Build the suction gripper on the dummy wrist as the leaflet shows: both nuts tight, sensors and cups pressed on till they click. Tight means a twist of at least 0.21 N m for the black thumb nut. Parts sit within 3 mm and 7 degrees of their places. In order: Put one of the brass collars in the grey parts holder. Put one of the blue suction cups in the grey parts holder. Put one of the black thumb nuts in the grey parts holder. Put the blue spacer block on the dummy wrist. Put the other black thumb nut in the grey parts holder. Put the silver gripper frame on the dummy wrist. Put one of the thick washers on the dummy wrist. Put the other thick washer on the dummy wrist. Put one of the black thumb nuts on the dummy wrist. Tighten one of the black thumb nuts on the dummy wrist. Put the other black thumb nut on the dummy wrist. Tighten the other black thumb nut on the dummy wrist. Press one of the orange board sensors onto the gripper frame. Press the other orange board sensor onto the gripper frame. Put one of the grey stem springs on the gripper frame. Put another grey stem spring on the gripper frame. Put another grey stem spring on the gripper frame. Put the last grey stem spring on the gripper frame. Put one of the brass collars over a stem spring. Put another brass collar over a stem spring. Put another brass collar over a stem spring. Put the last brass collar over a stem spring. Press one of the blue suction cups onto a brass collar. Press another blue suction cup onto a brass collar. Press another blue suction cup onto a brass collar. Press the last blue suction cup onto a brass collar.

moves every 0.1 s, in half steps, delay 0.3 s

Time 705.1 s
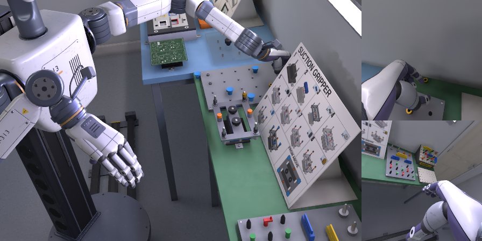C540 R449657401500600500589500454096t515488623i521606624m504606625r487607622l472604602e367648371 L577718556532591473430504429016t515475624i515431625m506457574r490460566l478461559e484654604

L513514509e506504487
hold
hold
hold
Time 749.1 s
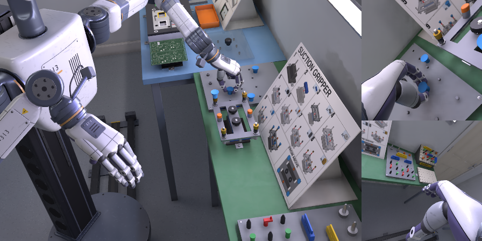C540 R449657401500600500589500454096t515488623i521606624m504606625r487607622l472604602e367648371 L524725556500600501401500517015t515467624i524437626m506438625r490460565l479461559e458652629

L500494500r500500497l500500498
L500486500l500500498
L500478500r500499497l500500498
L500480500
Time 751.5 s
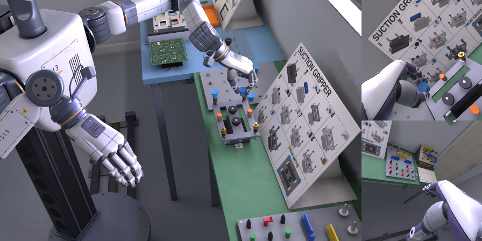C540 R449657401500600500589500454096t515488623i521606624m504606625r487607622l472604602e367648371 L531700517505600501401505513014t515467624i524438625m506439624r490457556l478458551e485651602

L516500416i498508498
L512508440499500497500t502488496i498509497m500504499
L506516466
L502514487499500497500t502489496
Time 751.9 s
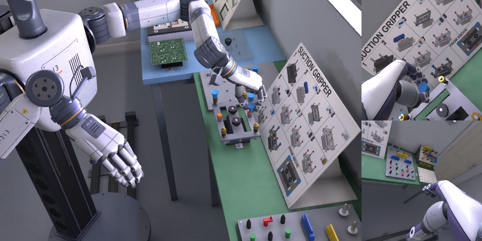C540 R449657401500600500589500454096t515488623i521606624m504606625r487607622l472604602e367648371 L535701496507600501401507512013t515467624i524438625m506439624r490457556l478458551e495652582

Lt501490497i499508498m500503499
Lt501489497
hold
hold
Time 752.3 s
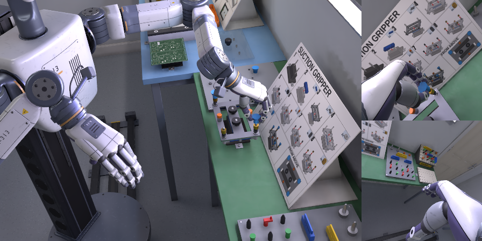C540 R449657401500600500589500454096t515488623i521606624m504606625r487607622l472604602e367648371 L537703487508600501401508512013t515467624i524438625m506440624r490457556l478458551e497653573

L502502501
L502502504t501492498i498507498m500501500
L501508503
L499514502t501493498i498506498
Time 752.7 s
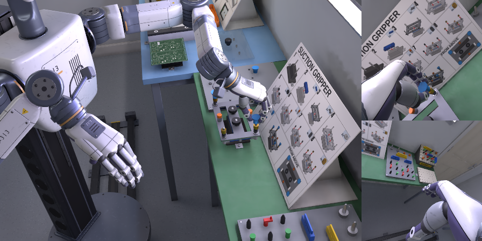C540 R449657401500600500589500454096t515488623i521606624m504606625r487607622l472604602e367648371 L537703487509600500401509512013t515467624i524438626m506440624r490457556l478458551e497653573

L500514500t501496499i500503499m500501499
Lt500500499i501500500m500500499
Lt500502500i500498500m500498500
Lt500504500i500496500m500495500
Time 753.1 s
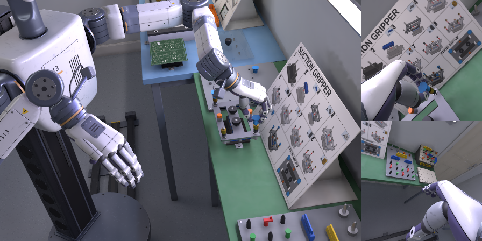C540 R449657401500600500589500454096t515488623i521606624m504606625r487607622l472604602e367648371 L537704487509600500401509512014t515467624i524438626m506439625r490457556l478458551e497653573

Lt500512501i500488500m500487501r500502502l500501502
Lt500512500i500489499m500488500r500501504l500501503
Lt500508500i499493499m500492500r500502507l501502506
Li499498500l500501504
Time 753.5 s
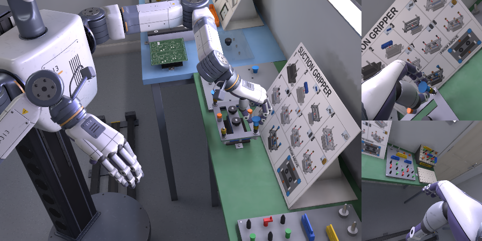C540 R449657401500600500589500454096t515488623i521606624m504606625r487607622l472604602e367648371 L537705487509600500401509512018t515469624i524435626m506437625r490457556l478458551e497654573

Lr500500504l500500502
Lr500500502l500500502
L500488500500500507500i500501500m500500501r500500502
L503472499499500516500t500499500i500502500r500501503l501501503
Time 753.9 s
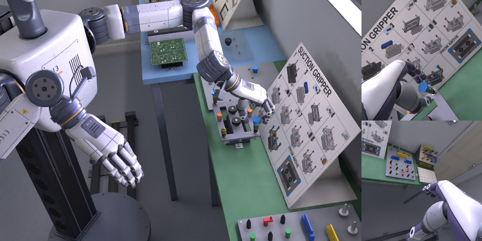C540 R449657401500600500589500454096t515488623i521606624m504606625r487607622l472604602e367648371 L537705487509600500401509512040t515480624i524425625m506426625r490459562l478460556e497654573

L504468498499500516500t500488500i500512500m500511500r500501502
L501482498i500512500m500512500
Lt500489500i500513500m500513500
L500500500t500491500i500506500m500505500
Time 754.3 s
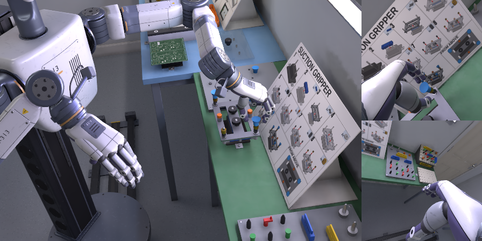C540 R449657401500600500589500454096t515488623i521606624m504606625r487607622l472604602e367648371 L537703487504600500401504512040t515480624i524426626m506425625r490459565l478461558e497653573

Lt500498500i500505500m500506500
Lt500497500
Lt500498499i500504499m500503499
Lt501491497i499505498m500504498r500500498l500499498
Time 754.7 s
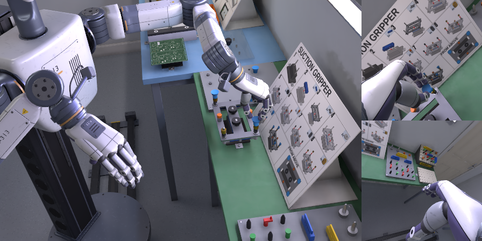C540 R449657401500600500589500454096t515488623i521606624m504606625r487607622l472604602e367648371 L537700487500600500401500512012t515467624i524440626m506439626r490460566l479461559e497652573

Lt500498499i500502499m500502499r500500499l501500500
Lt500496499i500502499m500503499r500500498l500500499
Lt500494498i500503499m500504498r500500497l500500498
Lt500493498i499503499l501500497
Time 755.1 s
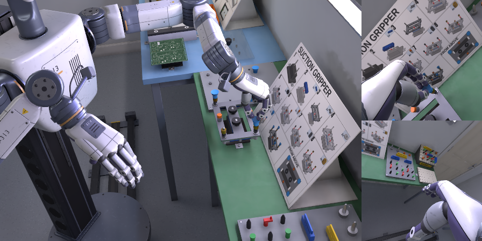C540 R449657401500600500589500454096t515488623i521606624m504606625r487607622l472604602e367648371 L537700487500600500401500512003t516463623i523445625m506444625r490460566l479461559e497652573

Lm500502500r500500497l501499497
Lt499506503i500496502m500495503r500500502l500500502
L500506500502500501500m500495502r500499503
L500512500i501497501m500496501l500500503
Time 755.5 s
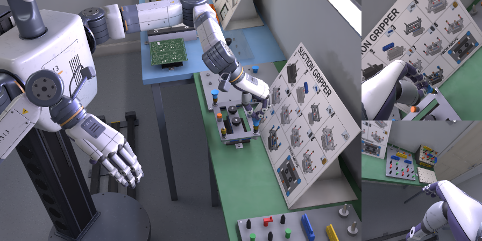C540 R449657401500600500589500454096t515488623i521606624m504606625r487607622l472604602e367648371 L537700487500600500401500512000t516457622i523447624m506448623r490460563l479461557e497652573

L500518500r500500502l500500502
L497522501
L497528501
L497532501t501501500i500498501
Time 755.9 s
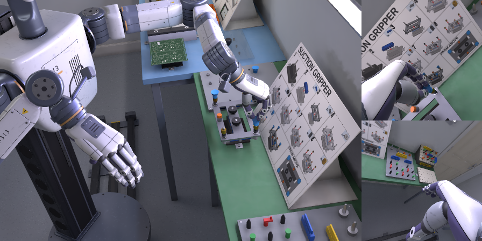C540 R449657401500600500589500454096t515488623i521606624m504606625r487607622l472604602e367648371 L537701487500600500401500512004t514463625i523444625m506443625r490459565l479461558e498652573

hold
L497532501m500499501
Li501497501
hold
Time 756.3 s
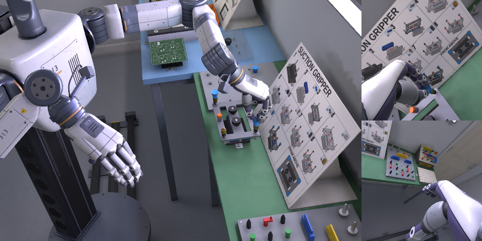C540 R449657401500600500589500454096t515488623i521606624m504606625r487607622l472604602e367648371 L537701487501600499401501512004t514463625i523444625m506443625r490460566l479461560e497653573

hold
L497524501m500498502
L497510501i501496502
L498490503502500504500t502501500e499486504
L500468507t501501500i501495502m500497502e500478507
L503462531500498500500t500502500i501496500m500497500e494478527
L504474566t499500500i500501499m500500499e485490558
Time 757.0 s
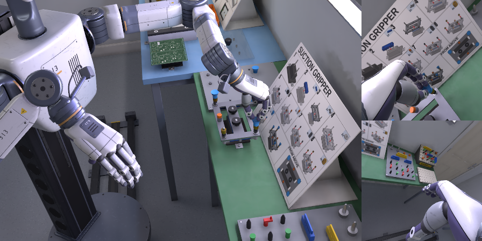C540 R449657401500600500589500454096t515488623i521606624m504606625r487607622l472604602e367648371 L537701487501600500401501512005t515464624i523444625m506443625r490460566l479461560e498653573

L507496592500496500500t499505500i499497499m500496499e476498581
L509514603499496502500t499502500i499499499m500499499
L508522605499496502500t500509500i500492500m500492500
L507524604500496500500t500504500i500496500m500496500
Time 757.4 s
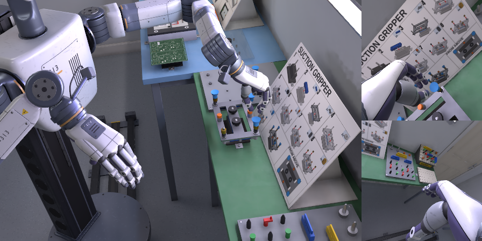C540 R449657401500600500589500454096t515488623i521606624m504606625r487607622l472604602e366648371 L537696493500600501401500511010t516465624i524440626m506440626r490460566l479461560e496649578

L507522604500496500500t500510500i500491500m500490500
L507522607t500504500i500496500m500496500
L508524605500496500500t500507500i500494500m500493500
L508528602i500496500
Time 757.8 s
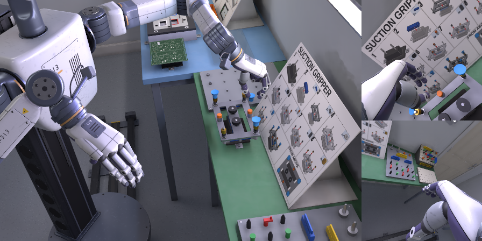C540 R449657401500600500589500454096t515488623i521606624m504606625r487607622l472604602e366648371 L539699513500600500400500508022t515472625i524434626m506434626r490460566l479461560e489651596

L506544587500496500500m500497500
L505562564
L501570537e484506516
L501562516500498500500
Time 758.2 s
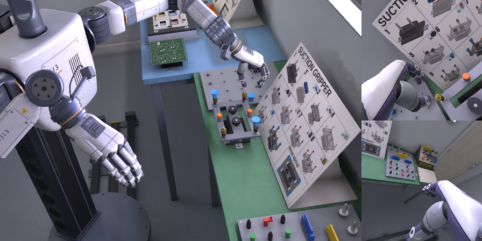C540 R449657401500600500589500454096t515488623i521606624m504606625r487607622l472604602e366648371 L541704534500600500400500506036t515478625i524428626m506427626r490460566l479461560e479653611

L501540503
L500520500
hold
hold
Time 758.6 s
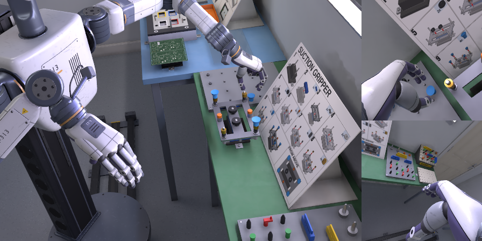C540 R449657401500600500589500454096t515488623i521606624m504606625r487607622l472604602e366648371 L541716544500600500400500504038t515480625i524426626m506426626r490460566l479461560e474654616

L500502500
L500514500
L500528500
L502534501502500501500
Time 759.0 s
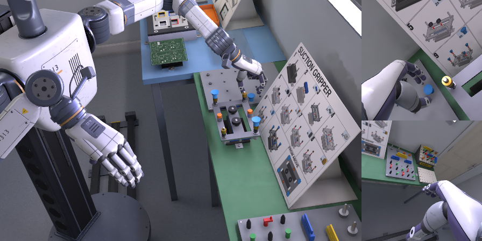C540 R449657401500600500589500454096t515488623i521606624m504606625r487607622l472604602e366648371 L541719544500600500400500504038t515480625i524426626m506426626r490460566l479461560e474655616

L500528500
L500516500
hold
hold
